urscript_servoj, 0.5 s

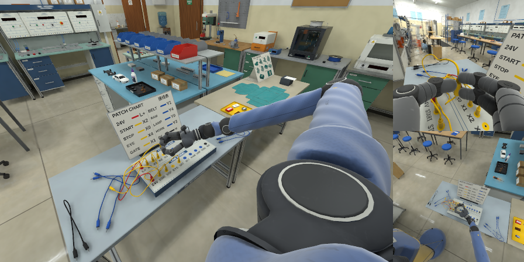R joints 74 87 -107 117 6 27 154, 658 -350 191, 49 84 -23, 86 -50 2, 2, tips 0 -14 160, 15 8 161, -15 11 161. Torso joints 728. Base. Head -44 38. Camera 114 -70 757, 56 -55 -62, -70 -71 0
servoj([1.2906, 1.5151, -1.8668, 2.0443, 0.0999, 0.4689, 2.6846])
rq_move(252)
set_thumb([0.000, -0.014, 0.160])
set_index([0.015, 0.008, 0.161])
set_middle([-0.015, 0.011, 0.161])
set_torso([0.728])
set_base([0.000, 0.000, 0.0000])
set_head([-0.7761, 0.6647])

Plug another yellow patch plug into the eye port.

servoj([1.2143, 1.4438, -2.0295, 1.9107, 0.3949, 0.5950, 2.6499])
rq_move(255)
set_thumb([0.000, 0.001, 0.150])
set_index([0.015, -0.002, 0.154])
set_middle([-0.015, -0.002, 0.154])
set_base([0.000, 0.000, -0.0012])
